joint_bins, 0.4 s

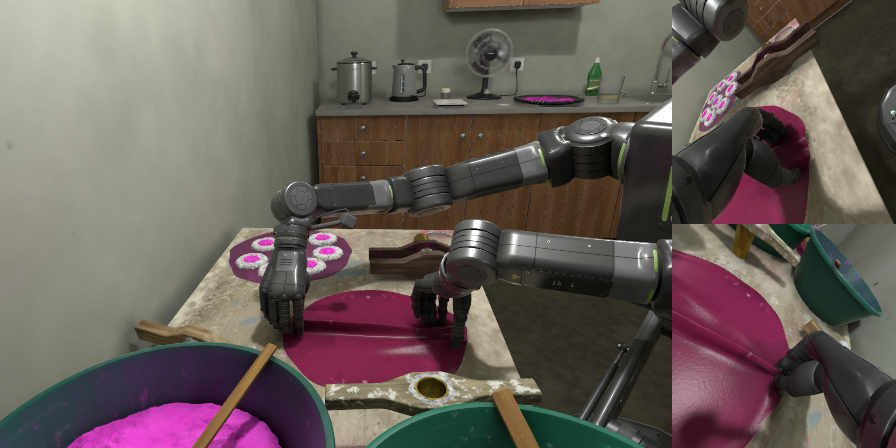R joints 73 47 -41 48 87 -75 -56, 638 -439 16, 0 0 -100, 72 69 0, 0, tips 16 37 125, 22 51 126, 4 49 126, -12 47 122, -27 49 109. L joints 89 -21 -84 42 108 -70 -64, 443 -261 15, 0 0 -100, 51 86 0, 56, tips 15 -11 124, 21 -81 125, 4 -81 125, -12 -80 122, -27 -83 109. Torso joints 169. Camera 1009 139 476, -59 -72 -36, -77 64 -3

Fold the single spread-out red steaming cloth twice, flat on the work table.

128 128 128 128 128 128 128 0 128 128 128 128 128 128 128 128 128 128 128 128 128 128 128 128 128 128 128 128 128 128 114 128 124 128 128 131 128 128 132 128 128 134 128 128 134 128 128
